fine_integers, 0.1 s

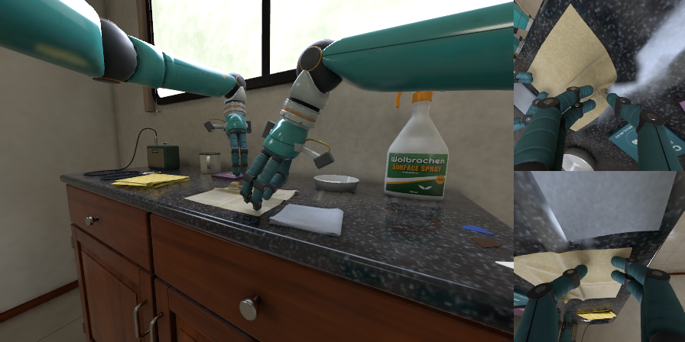R 483 245 842, -1 44 -90, -100 -1 1, 33, tips 0 -26 145, 12 25 146, -12 25 146. L 582 378 873, -19 -21 -96, 67 69 -28, 17, tips 0 19 146, 12 -17 147, -12 -12 146. Head 33 8. Camera 169 50 941, 83 54 -14, 55 -84 0
48272,24471,84170,-19812,19669,4657,3348,0,-2592,14539,1152,2464,14648,-1151,2469,14630,58152,37815,87277,-11254,-28010,4004,1670,0,1928,14626,1152,-1660,14684,-1152,-1245,14647,5777,1387

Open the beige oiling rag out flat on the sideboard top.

48279,24445,83775,-19823,19671,4605,3508,0,-2572,14514,1152,2813,14789,-1152,2435,14621,58360,38025,87471,-11256,-27995,3985,2979,0,2420,14563,1152,-2258,14689,-1152,-2234,14693,5776,1391
